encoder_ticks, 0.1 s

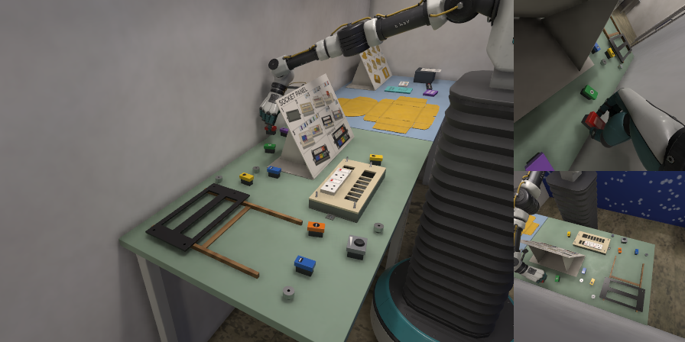R joints -8 71 22 127 -60 -107, 135 -782 79, -2 -23 -97, 96 28 -9, 11, tips 15 28 124, 17 62 126, 6 45 63, -10 42 56, -22 42 51. Torso joints 428. Base. Camera 1180 21 599, -67 -57 -48, -63 77 -4
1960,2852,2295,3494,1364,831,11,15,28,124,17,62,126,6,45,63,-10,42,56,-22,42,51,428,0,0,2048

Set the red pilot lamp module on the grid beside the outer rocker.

2014,2836,2257,3446,1352,817,0,19,50,117,19,42,118,6,45,63,-10,43,56,-22,42,51,443,0,0,2048
